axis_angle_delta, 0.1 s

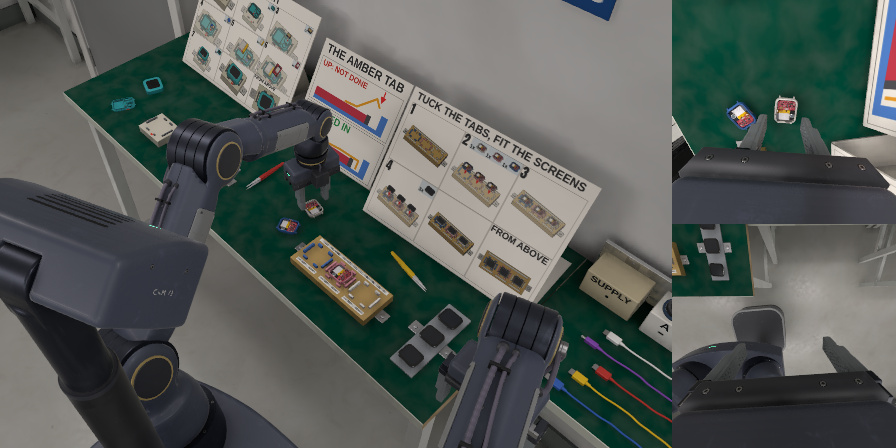R 302 -254 284, 0 0 -100, 0 -100 0, 110. L 598 329 47, 0 0 -100, 96 -29 0, 48. Camera -81 -337 1085, 48 43 -76, 66 -75 0

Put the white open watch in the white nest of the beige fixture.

right position: 0.0 0.0 0.0
left position: 0.3 0.5 -1.1; rotation: 0.69 -0.62 -0.38 0.3
